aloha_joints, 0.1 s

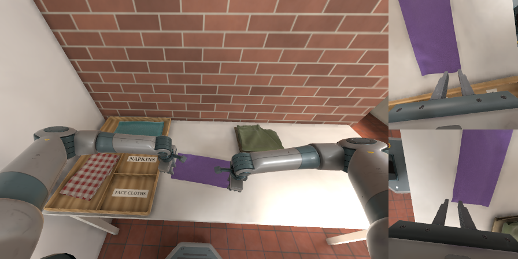R joints 67 40 -106 124 49 -78 12, 453 -171 879, 15 -2 -99, 98 -15 15, 30. L joints 68 35 -101 112 55 -74 -16, 527 136 877, 15 -2 -99, -97 18 -15, 30. Torso joints 860. Base. Head 2 45. Camera 138 2 1588, 70 2 -71, 3 -100 0
[1.183, 0.609, -1.757, 1.951, 0.958, -1.284, -0.280, 0.23, 1.174, 0.695, -1.845, 2.173, 0.849, -1.361, 0.201, 0.23, 0.860, 0.000, 0.000, 0.000, 0.033, 0.786]

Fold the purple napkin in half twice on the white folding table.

[1.188, 0.608, -1.754, 1.946, 0.976, -1.287, -0.288, 0.23, 1.178, 0.696, -1.842, 2.168, 0.866, -1.358, 0.192, 0.23, 0.860, 0.000, 0.000, 0.000, 0.032, 0.786]
